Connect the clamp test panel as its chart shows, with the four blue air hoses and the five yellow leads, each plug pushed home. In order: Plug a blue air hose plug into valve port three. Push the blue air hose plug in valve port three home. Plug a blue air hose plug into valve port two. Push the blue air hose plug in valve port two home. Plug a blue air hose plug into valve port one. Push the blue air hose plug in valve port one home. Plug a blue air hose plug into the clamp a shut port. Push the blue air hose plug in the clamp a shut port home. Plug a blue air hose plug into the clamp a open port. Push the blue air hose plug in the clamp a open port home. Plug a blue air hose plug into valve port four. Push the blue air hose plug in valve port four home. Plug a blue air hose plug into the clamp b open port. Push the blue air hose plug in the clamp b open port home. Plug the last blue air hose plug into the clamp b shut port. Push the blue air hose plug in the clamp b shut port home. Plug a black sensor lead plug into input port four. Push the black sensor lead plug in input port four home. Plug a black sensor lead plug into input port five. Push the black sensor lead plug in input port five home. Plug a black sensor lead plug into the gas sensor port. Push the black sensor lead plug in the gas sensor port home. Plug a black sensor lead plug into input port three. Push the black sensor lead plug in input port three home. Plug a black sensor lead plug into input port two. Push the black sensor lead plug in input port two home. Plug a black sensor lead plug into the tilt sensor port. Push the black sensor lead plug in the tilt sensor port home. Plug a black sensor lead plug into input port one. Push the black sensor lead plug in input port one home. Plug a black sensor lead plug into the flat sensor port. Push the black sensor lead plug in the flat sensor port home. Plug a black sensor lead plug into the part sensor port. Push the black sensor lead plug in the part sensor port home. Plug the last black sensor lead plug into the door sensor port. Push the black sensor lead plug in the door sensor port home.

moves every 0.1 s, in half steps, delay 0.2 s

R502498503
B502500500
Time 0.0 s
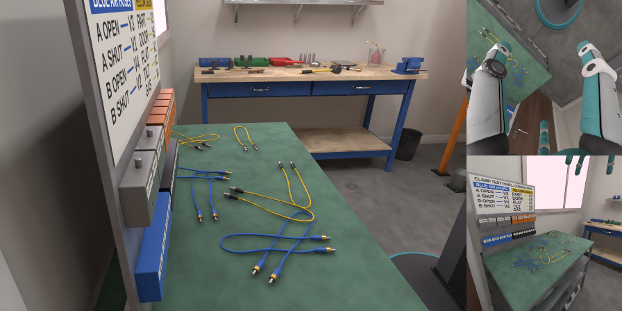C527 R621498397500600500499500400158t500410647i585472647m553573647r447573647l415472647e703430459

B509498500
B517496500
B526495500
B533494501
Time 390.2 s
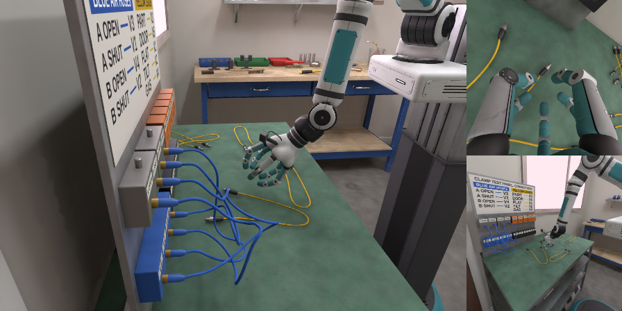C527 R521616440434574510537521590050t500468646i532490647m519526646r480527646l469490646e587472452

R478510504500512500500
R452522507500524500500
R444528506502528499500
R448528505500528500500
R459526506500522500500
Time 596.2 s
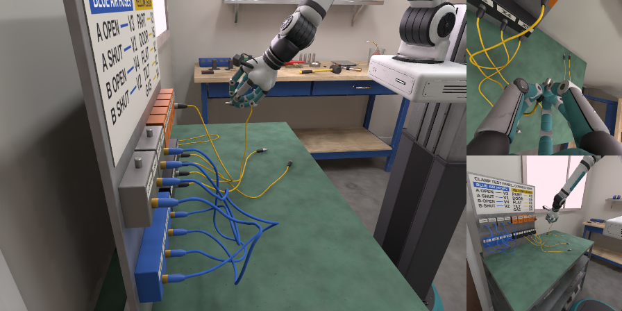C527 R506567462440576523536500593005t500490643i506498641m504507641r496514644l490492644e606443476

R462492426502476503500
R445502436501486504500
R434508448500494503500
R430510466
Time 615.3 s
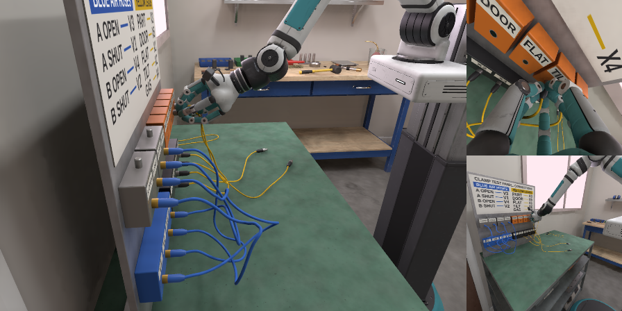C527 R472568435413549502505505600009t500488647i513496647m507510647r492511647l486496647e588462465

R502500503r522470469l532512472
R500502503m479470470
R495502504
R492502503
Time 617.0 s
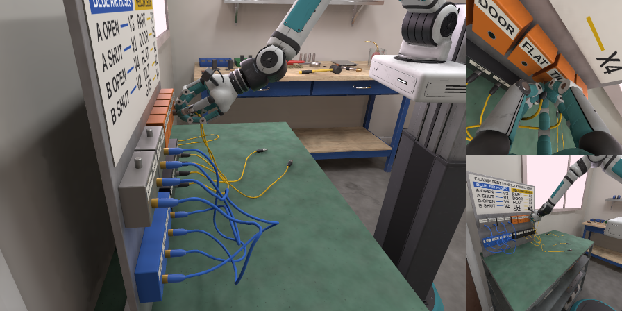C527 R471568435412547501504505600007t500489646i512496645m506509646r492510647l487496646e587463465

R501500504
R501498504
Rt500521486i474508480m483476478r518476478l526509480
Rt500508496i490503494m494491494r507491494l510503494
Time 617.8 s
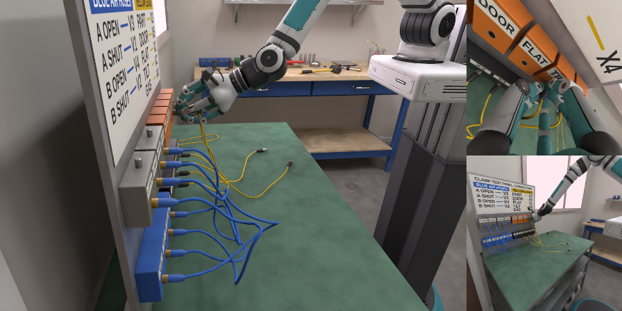C527 R472568435412548502504505600011t500487647i513496646m507510647r491512648l485495647e588462465

Rt500498499i503499499m502502499r499502499l498499499
Rt500493499i507498499m505506499r497505499l494498499
Rt500491499i509497500m506508499r496506499l492498499
Rt500493500i506498501m504505501r497504500l495499501
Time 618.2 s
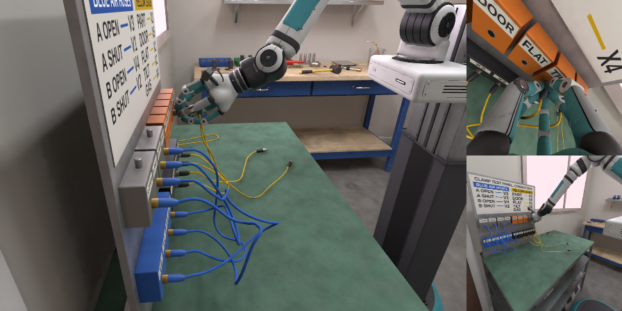C527 R471568435413549502505505600014t500485647i515495646m508511646r490513647l484494646e588462466

Rt500498500
R510496503t500497501i503499501m503503501r498503501l497499501
R515494503t500496500i505498500m503504500r497504500l496499500
Ri504499500m503504500r497504500
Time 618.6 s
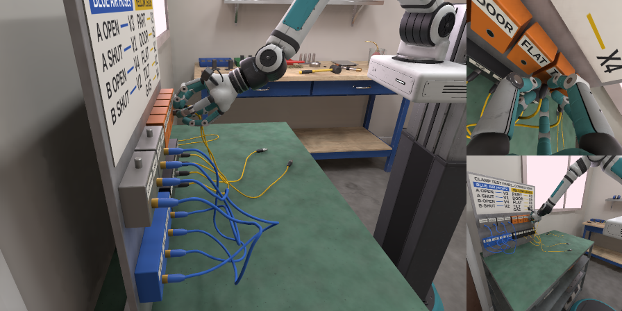C527 R472568435413549502505505600028t500478646i522493646m512518647r487518646l478493647e588462466

Rt500497500
R502498503l499500500
hold
R507496502t500498500i502499500m502502500r499502500l498499500
R521484504t500494500i505498500m503505500r497505500l495498500
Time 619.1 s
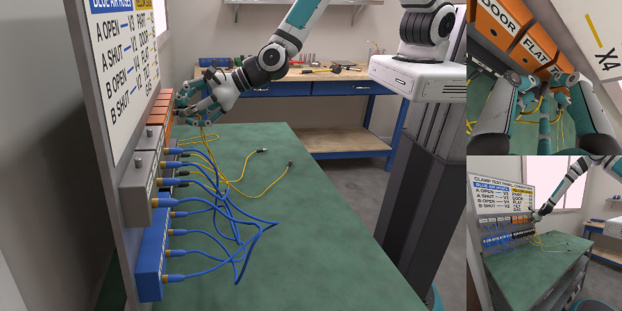C527 R473567435413549502505505600037t500473646i525492646m516521647r484522646l474492646e589461466

R538472506i506498500m504505500l495498500
R564462516500500497500r497504500
R580462531502498493500
R570468557503500488500
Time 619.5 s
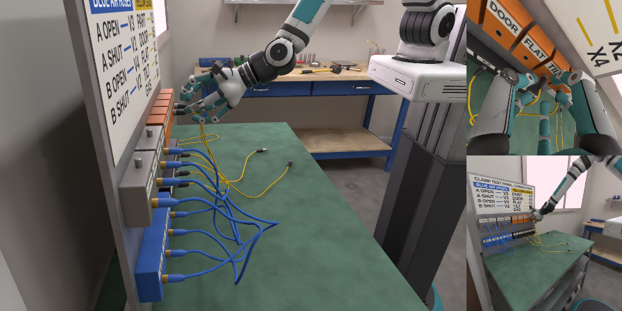C527 R479563436413549502505505600047t500468646i530490646m519526647r482526646l470490646e592457466

R548480584504502482500
R520492601502502480500
R500502607501504479500
R487514607501504479500
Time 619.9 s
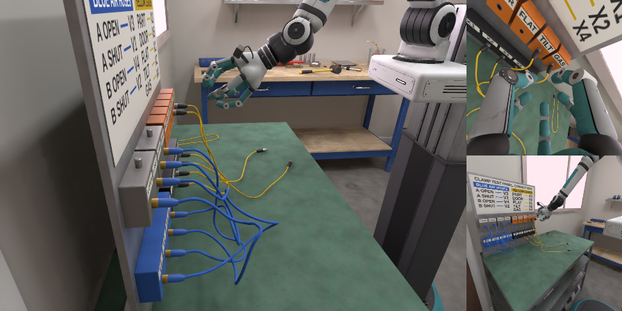C527 R492558450418557503505502600050t500467646i532490646m520527647r481527646l469490647e603445474

R480520604500502480500
R476524603496500482500
R475526601494498482500
R470532597494494482500
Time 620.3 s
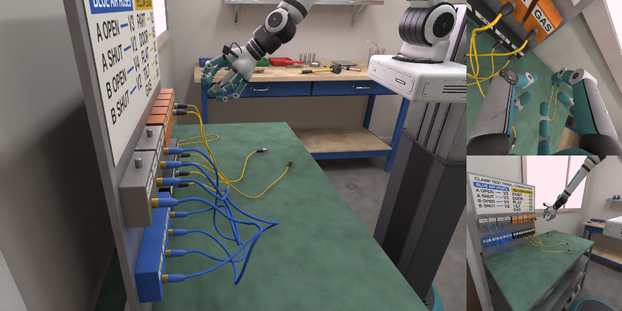C527 R488562472428569504507501600050t500467646i532490646m520527647r481527646l469490647e602444485

R465536591493494485500
R463540582491492489500
R461540574490492490500
R454542571489490493500
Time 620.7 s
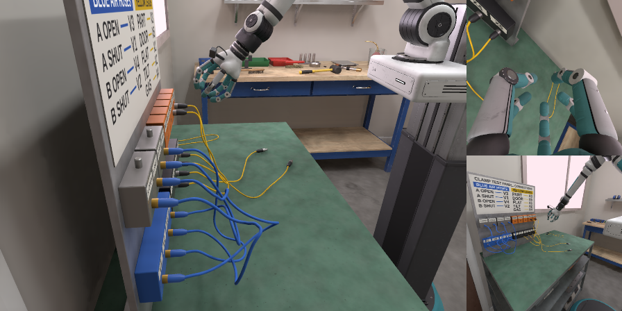C527 R481570492437578498503505600050t500467646i532490646m520527647r481527646l469490647e594448494

R448548573491488495500
R444552574490486497500
R443554570490486500500
R445554569490486503500
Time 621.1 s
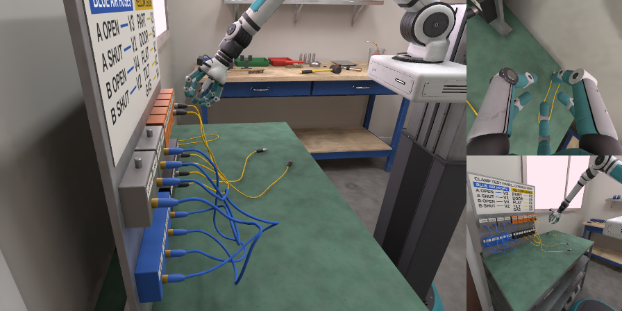C527 R470581508442581487495513599050t500467646i532490646m520527647r481527646l469490647e583460505

R446554568491486507500
R450552562493488511500
R455546556493492511500
R471530538496496508500
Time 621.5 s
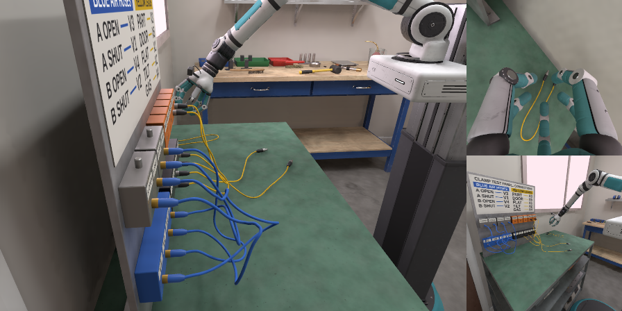C527 R457593522443578475484520597050t500467646i532490646m520527647r481527647l469490647e572479516

R488512517499498506500
R497500502
hold
hold
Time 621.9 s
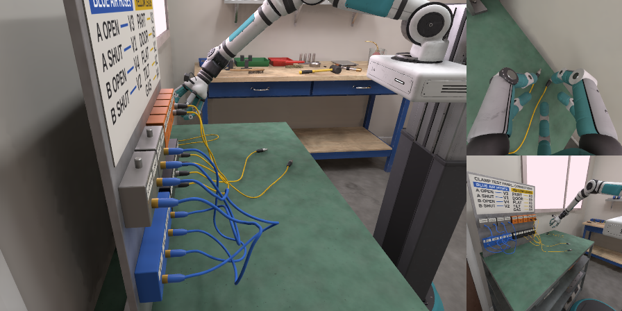C527 R452599529440575471480521596050t500467646i532490646m520527647r481527647l469490647e569492522

hold
R503498500
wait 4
R502498499
hold
hold
hold
R503504498e499510498
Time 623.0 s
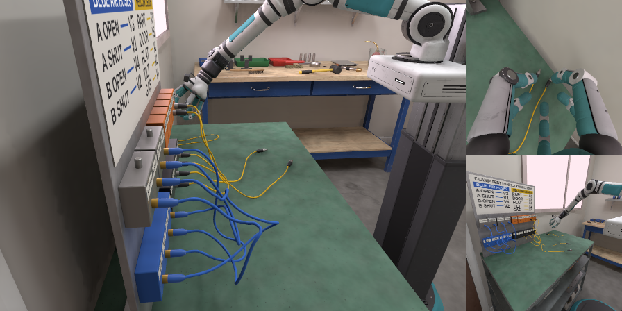C527 R451599529440574471480521596050t500467646i532490646m520527647r481527647l469490647e569493522

R502518499e499524498
R503534500e498540501
R503546500e498550501
R503552500e497554500
R503544500e497550500
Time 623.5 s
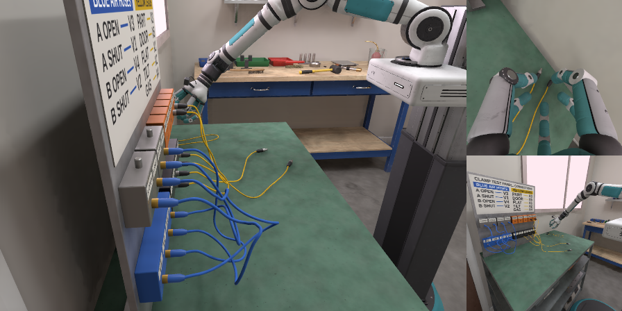C527 R451603528440574471480521596050t500467646i532490646m520527647r481527647l469490647e568497522

R503538500e500546500
R503530500e500540500
R502518499e502528499
hold
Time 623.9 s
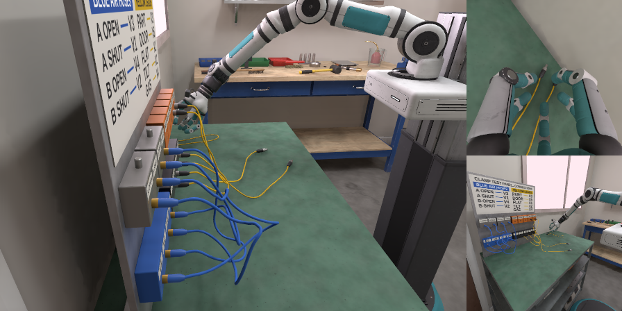C527 R451614529440574471480521596050t500467646i532490646m520527647r481527647l469490647e568507522

hold
R503498500
hold
hold
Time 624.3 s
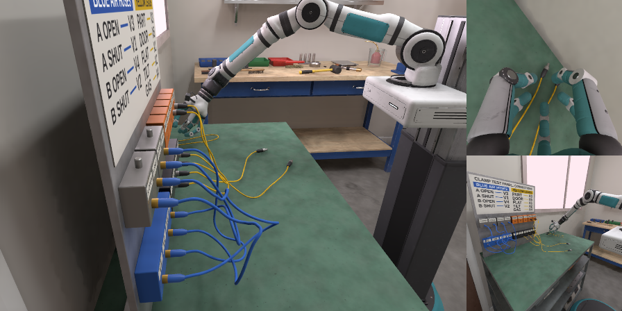C527 R451616528440574471480521596050t500467646i532490646m520527647r481527647l469490647e569510522

R487506493
R460516481500498500500
R446524474500496500500
R449524474
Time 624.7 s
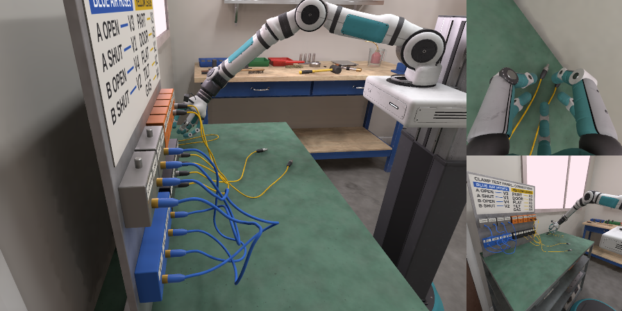C527 R449618527440574471480521596050t500467646i532490646m520527647r481527647l469490647e568512522

R460524481
R472524487500498503500
R483524491
R491522495
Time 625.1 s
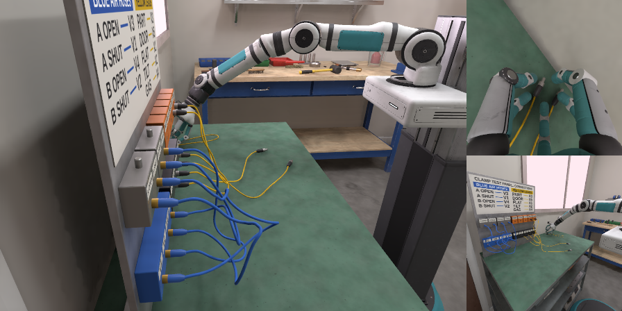C527 R438624522441575470478521595050t500467646i532490646m520527647r481527647l469490647e564529519

R496514498
R500506500
hold
hold
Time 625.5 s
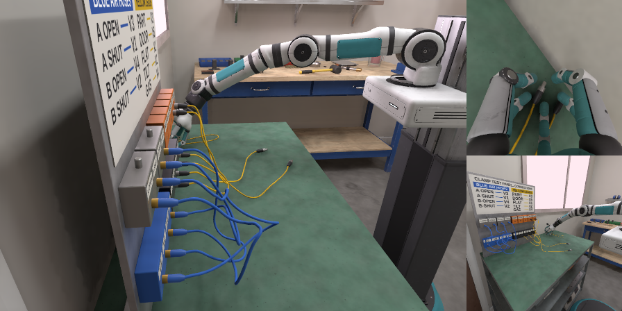C527 R436628521440574469477521595050t500467646i532490646m520527647r481527647l469490647e564540518

hold
R504500499
R504502499
R504502499
R504502499t500501500i499500500m499499500r500499500l501501500
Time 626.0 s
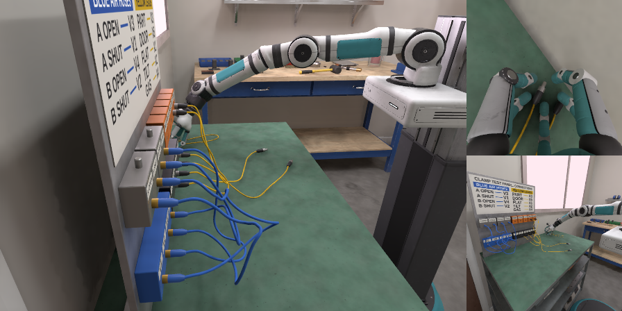C527 R436628521440574469477521595050t500467646i532490646m520527647r481527646l469490647e564540518

R503506500t500505500i496501500m497496500r502496500l504502500
R503508500t500508500i493502500m495493500r504493500l507503500
R503510500t500510500i490503500m493491500r505491501l510504500
R502510499t500511501i489504501m493490500r505491501l510505501
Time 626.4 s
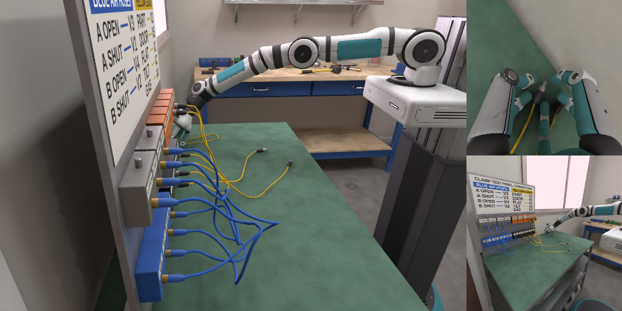C527 R436629521440574469477521595045t500470646i530490646m518525647r483525646l472490646e564541518

R503510498t500512500i489504500m492490500r505491501l510505501
Rt500510500i489504500m495493500r500498501l502502501
Rt500505499i494502499m496495499r496501500l496501500
R500504497i496501499r496499499l497502499
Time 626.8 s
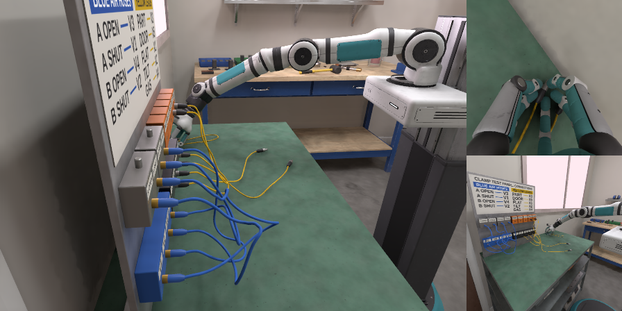C527 R436631521440574469477521595020t500483647i518494647m511514647r491517647l484492647e564543518

Rt500505497i493502495m495493495r504490496l510506495
R503500498t500513492i483505488m489484488r511481489l521510489
R502484499t500520486i473509479m483476478r517472479l531513479
R500460500t500521484i472509476m483476475r517469474l532516473
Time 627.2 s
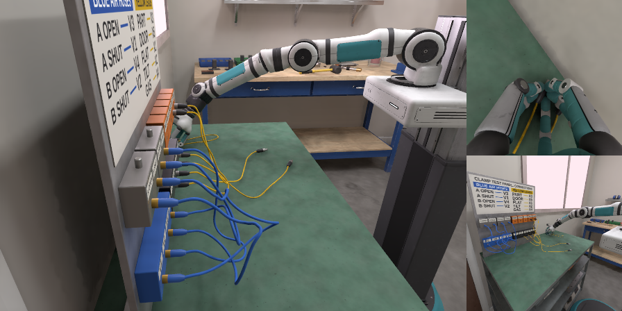C527 R436631521440574469477521595011t500488645i511496645m506509645r493516646l485492646e564544518

R503440500t500516488i477508481m486480480r513474479l526515478
R506434498t500514490i479507483m487482482r511476481l524514480
R506454498t500514490i478507482m487481482r512476480l525515479
Rt500515489i477507481m486481481r512475479l526515478
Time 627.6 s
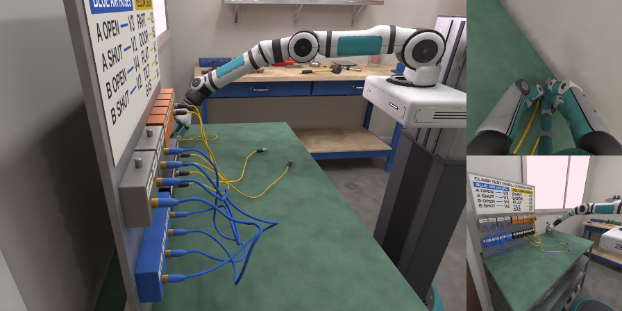C527 R436624521440574469477521595002t500493642i509497643m504506643r496513644l489491645e564536518

R503498500t500516488i476508480m486480480r513474478l527515477
Ri475508479m485479479l528516476
R508496501499500498500t500517487i474508478m485478478r514473476l528516475
R533490500498504494500t500518487m484478477r514472476l529516474
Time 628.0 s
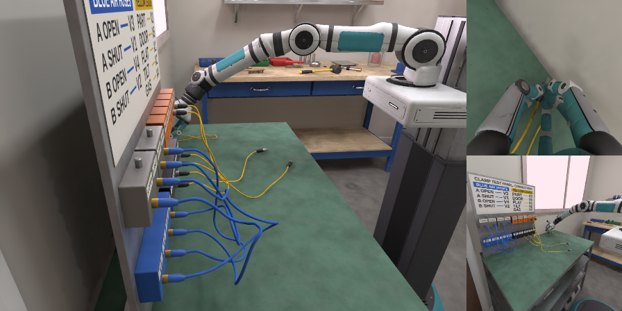C527 R436619521440574469477521595002t500493643i509497643m504506643r496513644l489491645e564530518

R559484497496508488500
R579478497495512487500
R587480498495512487500t500517487
R587478498496514488500m485479478r514473476l528516475
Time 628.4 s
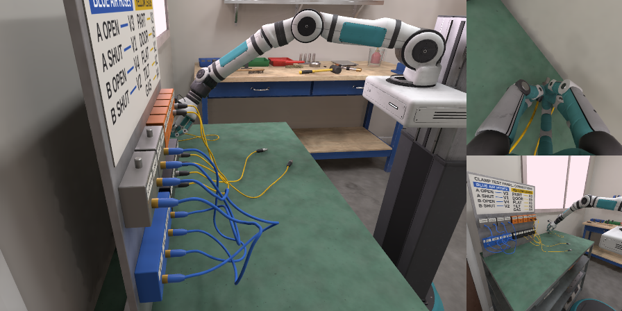C527 R444617521443577470482524595002t500493643i509497643m504506643r496513644l489491645e565520518

R587478498496514488500t500516488i475508479r514473477
R589478494497514490500m485479479l528516476
R589482491501514492500
R589484484504514492500
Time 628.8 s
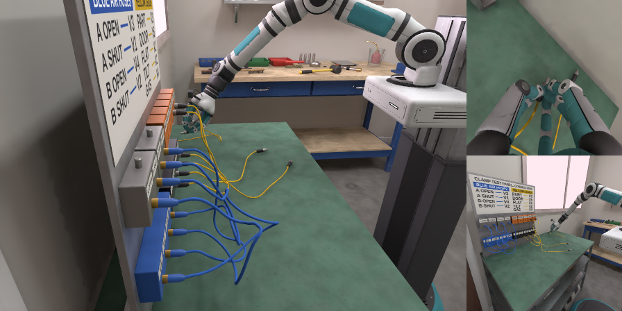C527 R461613520446580473493528596002t500493643i509497643m504506643r496513644l489491645e572499517

R590484478504514492500r513474478
R587484472505512491500i475508480
R584484465505508491500l527515476
R578486457508506491500
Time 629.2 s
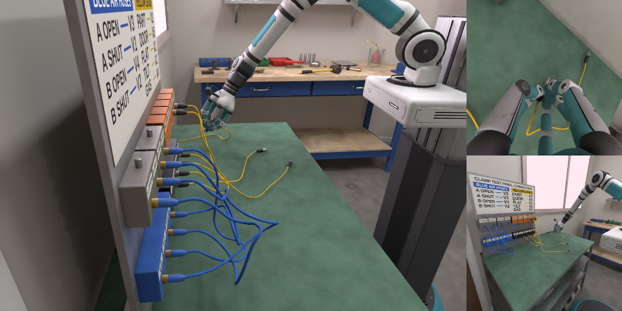C527 R482609517448584481507526596002t500493643i509497643m504506643r496513644l489491645e580483514

R575488454509504493500i476508480
R572488446511504494500
R570488443512502493500
R570490440513500495500
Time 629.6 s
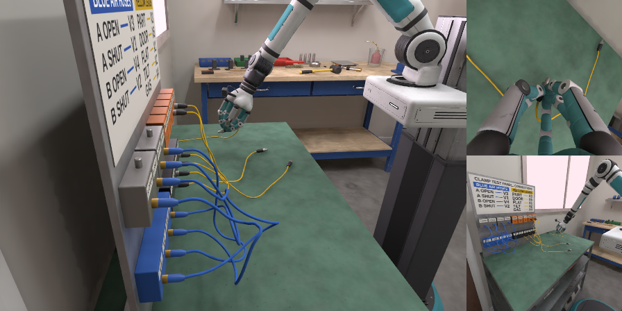C527 R499606508452587489512519597002t500493643i509497643m504506643r496513644l489491645e589471507

R570492440513498497500
R562494446512498499500
R554494455509498498500t500492504i504499504m504506504r494501503l495504502
R552496459509496498500t500498502i499500500m500499500r499494499l503506498
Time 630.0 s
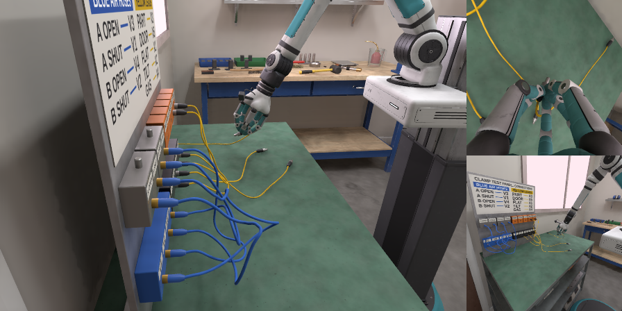C527 R514604495455589497513509599002t500493643i509497643m504506643r496513644l489491645e597464498

R556496451512494499500t500507495i486504491m492489491r506483489l516510489
R557494440514492502500t500519487i473509478m485478479r515472477l529514477
R553494428514490505500
R545492421512486506500t500515489i476508481m487482483r514475479l526514478
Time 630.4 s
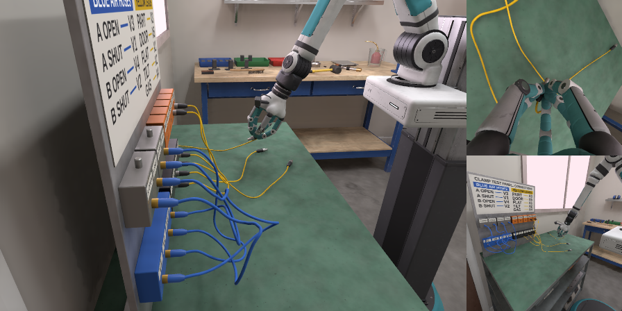C527 R525603484455589503509501600003t500491644i510497644m503505642r495514645l488492646e604460491

R538492419512484506500t500514490i477507482m488483484r513476480l525515479
R534492420513484507500i477507483m488483485r513476481l525515480
R529494417513486510500t500513491
R523496413512486509500i478507483r513477481
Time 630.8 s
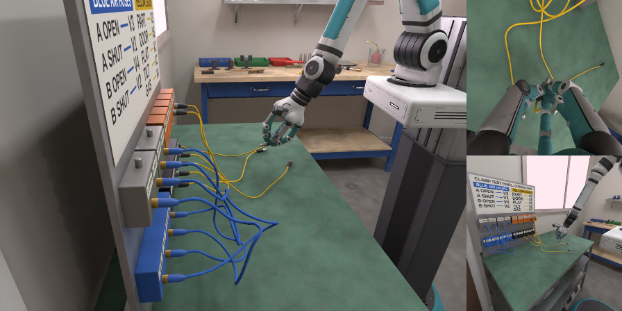C527 R533602469451587507500492600001t500493643i509497644m503505642r495513645l489491645e610457482

R518496412512486509500l524514480
R512494415512488509500m489484485r512477482l524514481
R507494415510492510500t500513491i479507484m489484486l523514481
R499494414509494511500r512478482
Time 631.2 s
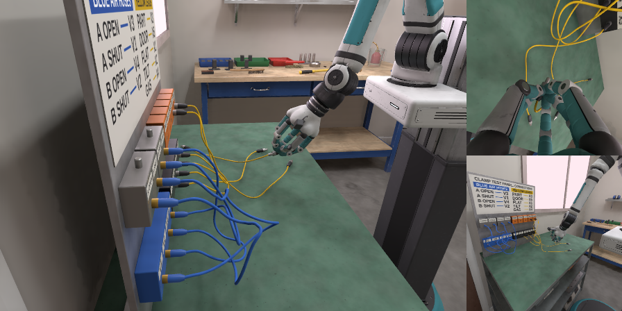C527 R539601448443582510490481598001t500493643i509497644m503505642r495513645l489491646e612459471

R486496417507496512500t500512492r512478483l523514482
R474496421506500511500
R472498438503504508500i479507485m490485487
R477498457501504507500r511478483
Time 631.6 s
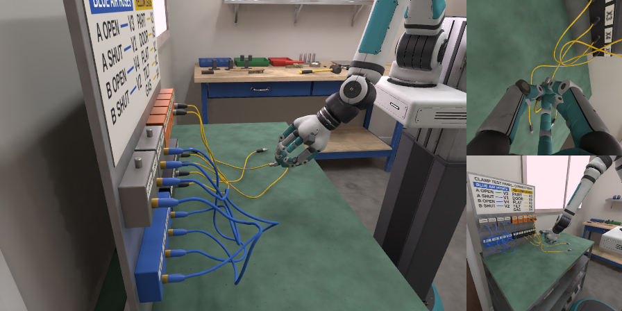C527 R537600429436576514488473596002t500493643i510497644m503505642r495513645l489491646e613464459

R486498478i480506485l522514483
R494498492
R500498500t500512492r511479484
hold
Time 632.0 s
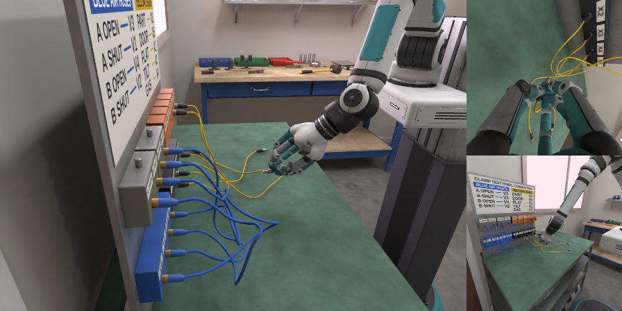C527 R532600420434573516492472596002t500493643i510497644m503505642r495513645l489491646e611469453

hold
hold
Rl522513483
hold
Ri480506485
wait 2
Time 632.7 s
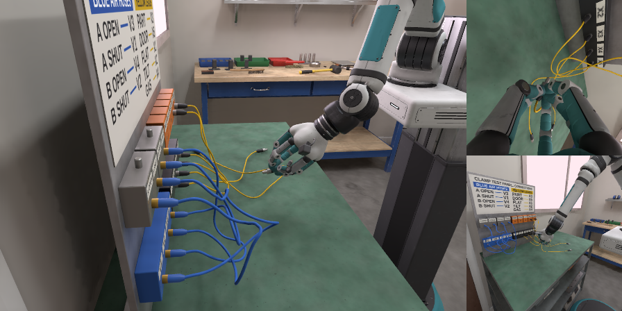C527 R532600420434573516492472596002t500493643i510497644m503505642r495513645l489491646e611469453

Ri480506486m490486488
R502498503
hold
R501498504
Rl521513484
Ri481506486
Rt500511493
R494498489500502503500
R481498469498504504500
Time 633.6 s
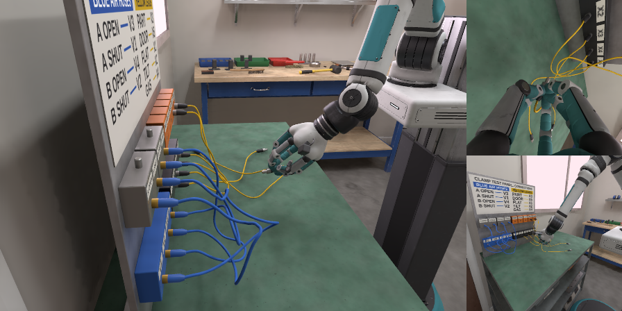C527 R532600421434573516492472596002t500493643i510497644m503505642r495513645l489491646e611469453

R466500453498506507500m491486488r511480485
R457502448499508508500r510480485
R451500450498510507500
R445500456496512508500i481506487m491487489l520513485
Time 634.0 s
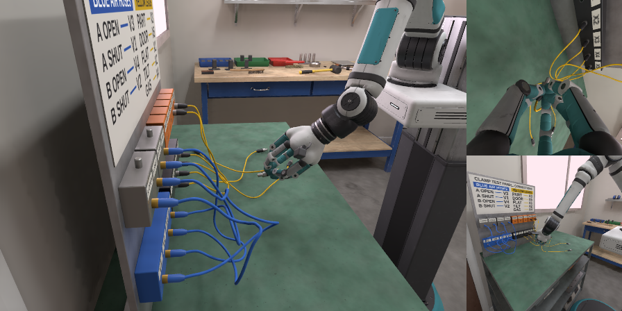C527 R527600415432571517495472596002t500492643i510497644m503505642r495513645l489491646e609472449

R442500464496514508500i482506487
R441500470496514508500r510480486
R439500474495512507500
R437502475495508504500t500510493
